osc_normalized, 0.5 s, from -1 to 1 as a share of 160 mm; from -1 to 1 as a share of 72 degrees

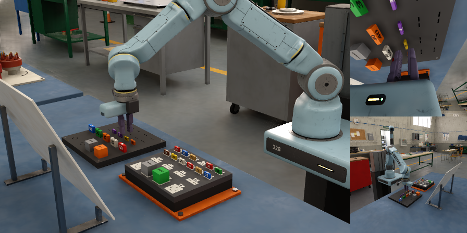R 597 -261 57, 0 0 -100, -100 -1 0, 14. Base. Camera 1204 792 537, -56 -75 -35, -80 60 -2

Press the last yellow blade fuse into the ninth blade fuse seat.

[0.007, -0.014, -0.119, 0.000, 0.000, 0.000, 0.61, 0.000, 0.000, 0.000]
